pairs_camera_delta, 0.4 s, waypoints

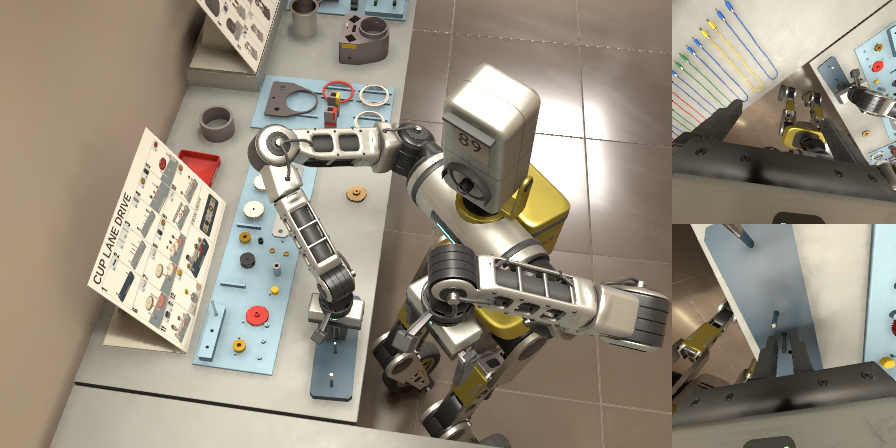R 2 237 1600, 1 59 81, -98 -14 12, 19. L 151 185 1109, 1 59 81, -52 -69 50, 110. Base. Camera 1482, -1 -59 -81

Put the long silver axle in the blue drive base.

R: position x=-11 y=-37 z=-47 rotation rx=-0.1 ry=+1.1 rz=+1.7 | base forward=+0 left=+0 turn_left=+0.0
